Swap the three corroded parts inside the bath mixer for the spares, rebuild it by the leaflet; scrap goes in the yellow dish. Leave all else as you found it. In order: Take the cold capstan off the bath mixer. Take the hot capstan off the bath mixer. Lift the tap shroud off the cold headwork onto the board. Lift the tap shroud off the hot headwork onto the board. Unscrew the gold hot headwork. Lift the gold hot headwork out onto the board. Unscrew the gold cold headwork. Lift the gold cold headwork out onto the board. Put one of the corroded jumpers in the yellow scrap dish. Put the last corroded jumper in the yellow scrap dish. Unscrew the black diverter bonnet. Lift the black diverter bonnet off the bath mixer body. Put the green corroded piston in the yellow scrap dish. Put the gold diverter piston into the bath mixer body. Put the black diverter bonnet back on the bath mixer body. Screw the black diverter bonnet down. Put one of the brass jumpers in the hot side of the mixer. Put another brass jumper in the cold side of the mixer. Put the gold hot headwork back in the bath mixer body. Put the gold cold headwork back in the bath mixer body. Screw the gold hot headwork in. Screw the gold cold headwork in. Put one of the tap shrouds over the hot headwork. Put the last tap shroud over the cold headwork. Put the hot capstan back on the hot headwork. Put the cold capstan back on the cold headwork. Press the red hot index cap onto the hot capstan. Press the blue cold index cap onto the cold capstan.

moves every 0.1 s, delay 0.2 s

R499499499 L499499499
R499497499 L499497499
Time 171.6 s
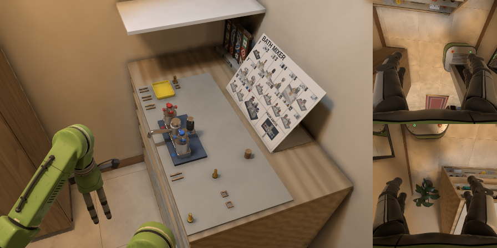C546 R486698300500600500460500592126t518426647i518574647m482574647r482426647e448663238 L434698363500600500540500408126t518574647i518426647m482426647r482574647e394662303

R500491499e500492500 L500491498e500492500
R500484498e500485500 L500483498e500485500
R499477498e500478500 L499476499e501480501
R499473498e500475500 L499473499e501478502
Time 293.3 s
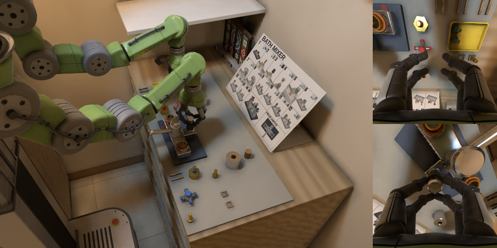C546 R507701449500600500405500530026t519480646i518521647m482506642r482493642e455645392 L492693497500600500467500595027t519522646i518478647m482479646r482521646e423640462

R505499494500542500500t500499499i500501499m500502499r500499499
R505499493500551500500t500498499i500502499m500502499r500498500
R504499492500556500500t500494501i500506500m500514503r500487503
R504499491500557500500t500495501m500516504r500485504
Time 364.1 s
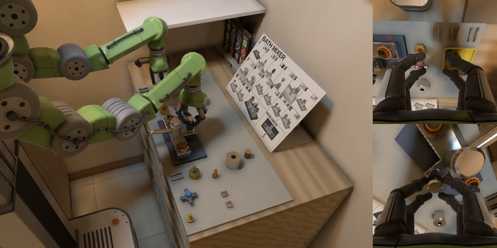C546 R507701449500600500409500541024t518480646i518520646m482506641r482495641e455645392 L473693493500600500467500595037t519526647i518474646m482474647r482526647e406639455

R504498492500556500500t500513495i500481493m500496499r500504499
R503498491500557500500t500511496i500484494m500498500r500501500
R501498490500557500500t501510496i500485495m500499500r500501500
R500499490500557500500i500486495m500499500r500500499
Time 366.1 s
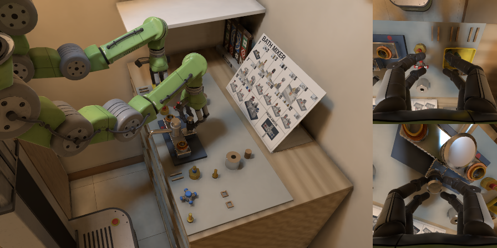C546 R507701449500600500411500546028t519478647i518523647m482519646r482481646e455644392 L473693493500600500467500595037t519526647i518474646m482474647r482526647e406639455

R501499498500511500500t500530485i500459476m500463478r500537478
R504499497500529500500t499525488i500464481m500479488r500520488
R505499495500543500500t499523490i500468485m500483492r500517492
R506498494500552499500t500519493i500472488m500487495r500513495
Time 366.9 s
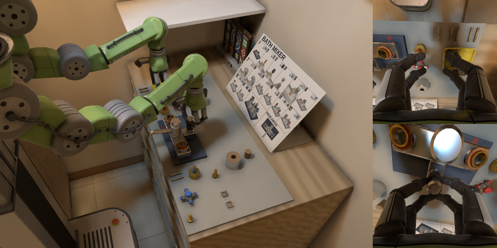C546 R509701447500600500462500592024t519480646i518520646m482506642r482494642e456646391 L473693493500600500467500595037t519526647i518474646m482474647r482526647e406639455

R499499491500553500500t500508498i500489497m500502501r500498501
R498499492500547500500t500506499i500492498m500504502r500496502
R498499494500532500500t500503499i500496499m500501500r500499500
R499500496500511500500t500501499i500500499m500498499r500502499
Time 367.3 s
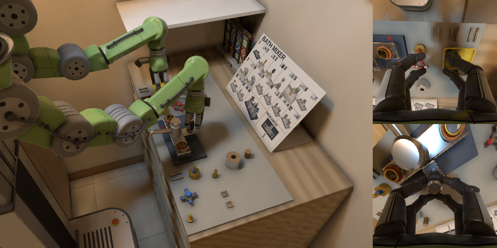C546 R509701443500600500540500592026t519479647i518521647m482507643r482493643e455648388 L473693493500600500467500595037t519526647i518474646m482474647r482526647e406639455

R501500499500489500500t500500499i500501500m500499499r500501499
R502500502500471500500t500499500i500501500m500501500r500499500
R501499505500458499500t500498500i500502500m500502500r500498500
R500499507500449500500t500497500i500503500m500503500r500497500
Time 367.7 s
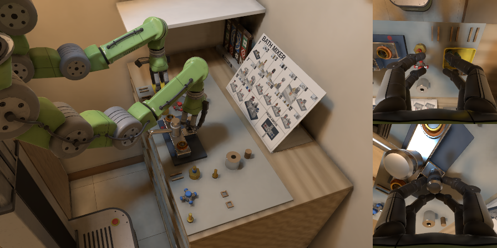C546 R509701443500600500546500589029t519478647i518522647m482508643r482492643e455648389 L473693493500600500467500595037t519526647i518474646m482474647r482526647e406639455

R499499507500444500500t500494500i500507500m500514502r500486502
R497498508501442500500t500499500i500502500m500513503r500487503
R495499506501443500500t500506500i500495500m500506503r500494503
R494499505500443500500t500506500i500495500
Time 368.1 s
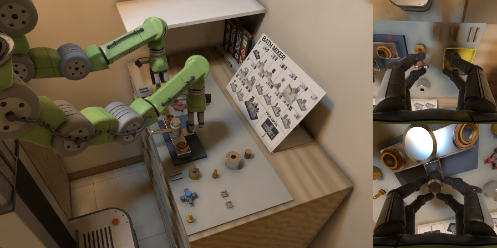C546 R510701446500600500472500596038t519473647i518527647m482515644r482484644e456645391 L473693493500600500467500595037t519526647i518474646m482474647r482526647e406639455

R493500504500447500500t500506500i500495500
R493499503500454500500t500502500m500499500r500501500
R495499501500469500500t500509497i500487496m500488496r500511496
R497499499500488500500t500516493i500477491m500479491r500521491
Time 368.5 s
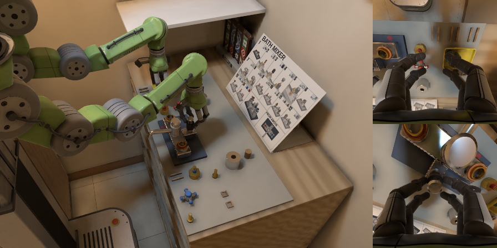C546 R507701449500600500412500547028t519479647i518523647m482519647r482481647e455644392 L473693493500600500467500595037t519526647i518474646m482474647r482526647e406639455

R501499498501510500500t500514494i500481493m500484493r500516493
R503499497501529500500t500506497i500491497m500501500r500499500
R505498495500543500500t500503499i500496498m500508503r500492503
R505499493500552500500t500503499i500497499m500508503r500492503
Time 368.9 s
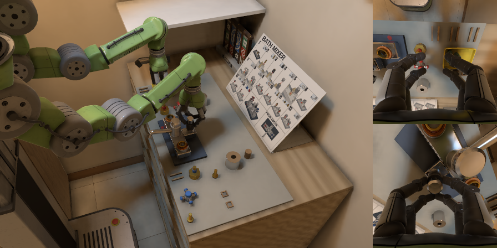C546 R507702449500600500409500541024t519480646i518521646m482506642r482494642e455644392 L473693493500600500467500595037t519526647i518474646m482474647r482526647e406639455

R504499492500556500500t500505498i500494498m500503501r500497501
R503499491500557500500t500509497i500488496m500495498r500505498
R501499490500557500500t500512496i500483494m500489496r500511496
R499499490500557500500t500515495i500481493m500487495r500513495
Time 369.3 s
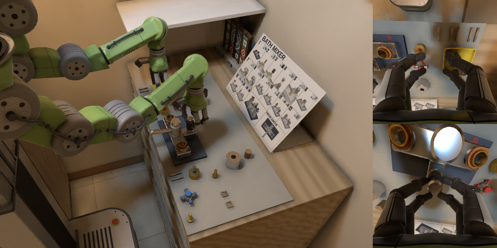C546 R509702446500600500472500596026t519479646i518521646m482512644r482488644e456646390 L473693493500600500467500595037t519526647i518474646m482474647r482526647e406639455

R498498491500554500500t500507498i500491497m500497499r500503499
R497498492500547500500t500499500i500501500m500506502r500494502
R497499494500532500500t500498500m500507502r500493502
R498499497500515500500t500498500i500502500m500507502r500493502
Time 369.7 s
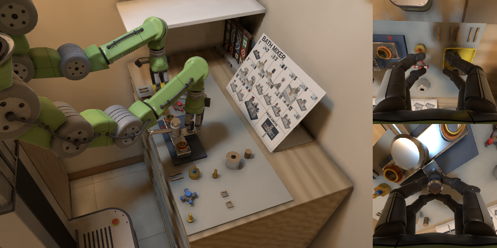C546 R509702443500600500541500591025t519480646i518521646m482506642r482493642e455649388 L473693493500600500467500595037t519526647i518474646m482474647r482526647e406639455

Rt500498500i500502500m500505501r500495501
Rt500497500i500503500m500505500r500495500
Rt500495500i500505500m500511501r500490501
R500499499500499500500t500497500i500503500m500511502r500489502
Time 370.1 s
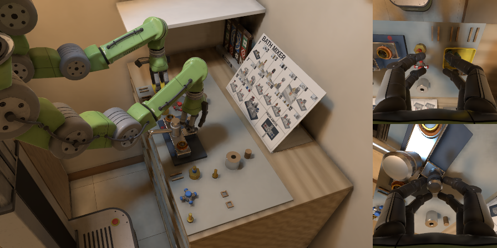C546 R509701442500600500559500581031t519477647i518524646m482514644r482486644e454649388 L473693493500600500467500595037t519526647i518474646m482474647r482526647e406639455

R500499499500497500500t500498500m500509502r500491502
R500499499500492500500m500505501
R500500501500479500500m500503501r500497501
R501500504500464500500
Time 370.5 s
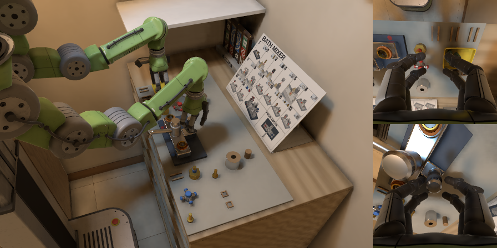C546 R509701442500600500556500583038t519473647i518527646m482525646r482475646e455649388 L473693493500600500467500595037t519526647i518474646m482474647r482526647e406639455

R501499506500452500500
R500499507500446500500
R498498508500443500500
R497498507500443500500t500503500i500497500m500496500r500503500
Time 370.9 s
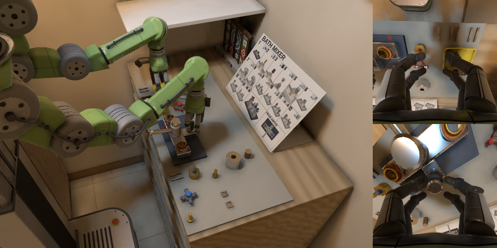C546 R510702445500600500503500600038t519473647i518527646m482527647r482473647e456646390 L473693493500600500467500595037t519526647i518474646m482474647r482526647e406639455

R495499505501443500500t500509500i500492500m500491500r500509500
R493499504501444500500t500501500i500498500m500497500r500502500
R493500503500450500500t500512496i500483495m500483494r500517494
R494499502500460500500t500524489i500465484m500466483r500534483
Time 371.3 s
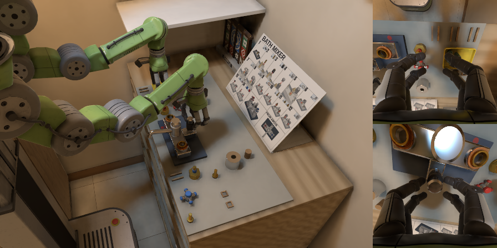C546 R508701448500600500427500568029t519478647i518523646m482522647r482478647e455645391 L473693493500600500467500595037t519526647i518474646m482474647r482526647e406639455

R496499500500479500500t500536480i500451468m500453468r500547468
R499499499500499500500t500535480i500452467m500466475r500535476
R503498497500520500500t500536479i500451467m500468477
R504498496500535500500
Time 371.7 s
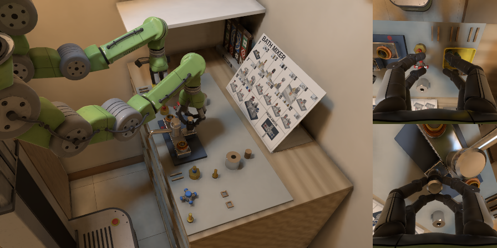C546 R506702449500600500404500529023t519481645i518520645m482504640r482495639e455644392 L473693493500600500467500595037t519526647i518474646m482474647r482526647e406639455

R505498494500546499500
R505498493500552499500t500535480i500452467
R504498492500554500500
R502498491500554500500
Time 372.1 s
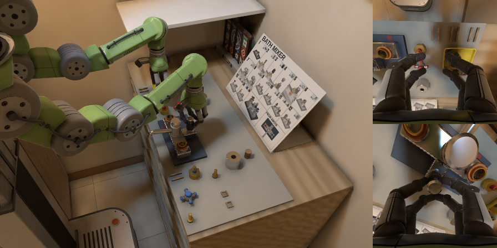C546 R508702448500600500433500574023t519481645i518520645m482505640r482495640e455645391 L473693493500600500467500595037t519526647i518474646m482474647r482526647e406639455

R501498490500554500500t500534481i500452469m500469478r500531479
R499498490500553500500
R498498491500548500500
R498498493500539500500i500453469m500469478r500530478
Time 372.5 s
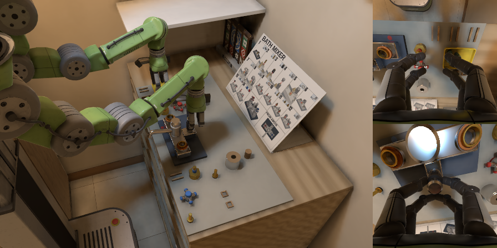C546 R510702444500600500507500600023t518481645i518520645m482505641r482495640e455647389 L473693493500600500467500595037t519526647i518474646m482474647r482526647e406639455

R499498495500523500500t501533482i500454470m500470479r500529479
R499498497500509500500
hold
Ri500454471m500471480r500528480
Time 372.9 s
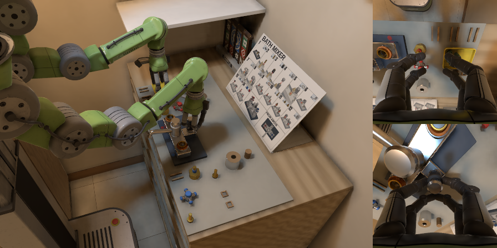C546 R509702443500600500549500587023t517481645i518520646m482505641r482496641e455649388 L473693493500600500467500595037t519526647i518474646m482474647r482526647e406639455

R501498498t501524489i500465483m500478487r500521487
Rt499507498i500489497m500493497r500507497
Rt499499500i500501500m500501500r500500501
Rt500499500i500501500r500499500
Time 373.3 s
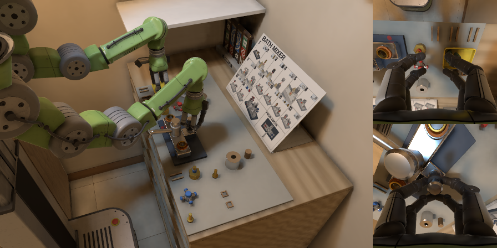C546 R508702443500600500550500587023t518481645i518520646m482505641r482495641e455649388 L473693493500600500467500595037t519526647i518474646m482474647r482526647e406639455

R501498498t500499499i500502499m500501499r500499499
Rt500499499m500501499r500498499
R499498499t500494500i500506500m500509502r500491502
R498495499t501491501i500507501m500516504r500483504
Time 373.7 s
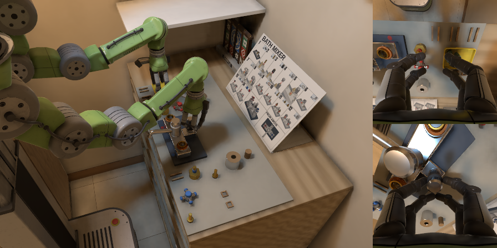C546 R509701442500600500551500586029t517478646i518523646m482508641r482493641e455648388 L473693493500600500467500595037t519526647i518474646m482474647r482526647e407639455

R498489499t501493501i500505501m500517504r500483504
R498481499t501498501m500512503r500487503
R499473499t501501500m500507502r500492502
R500466498m500504501
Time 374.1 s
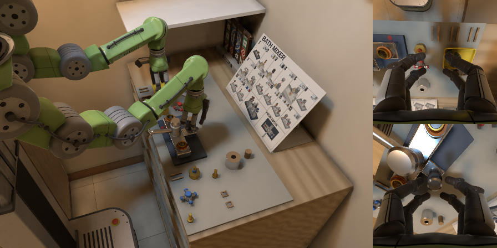C546 R509698443500600500551500586043t518470646i518529647m482523645r482477645e455648388 L473693493500600500467500595037t519526647i518474646m482474647r482526647e406639455

R500462498
R500462498
R500465496500499501500t500503500i500497500m500497500r500503500
R504473491500495500500t500508500i500495500m500495500r500505500
